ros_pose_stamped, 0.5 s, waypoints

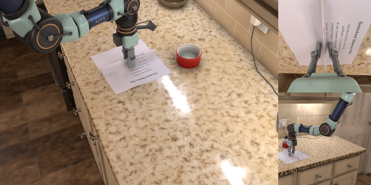R 396 176 16, 0 0 -100, 10 -100 0, 21. Base. Camera 108 -690 771, 24 66 -71, 92 -38 -4
pose: {position: {x: 0.3958, y: 0.1758, z: 0.0162}, orientation: {x: 0.999, y: 0.048, z: 0.002, w: 0.000}}
gripper: {position: 0.0215}
base: {forward: 0.0000, left: 0.0000, turn_left: 0.000}

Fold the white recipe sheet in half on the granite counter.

pose: {position: {x: 0.3950, y: 0.1750, z: 0.0339}, orientation: {x: 0.996, y: 0.090, z: 0.002, w: 0.016}}
gripper: {position: 0.0058}
base: {forward: -0.0001, left: -0.0001, turn_left: 0.000}
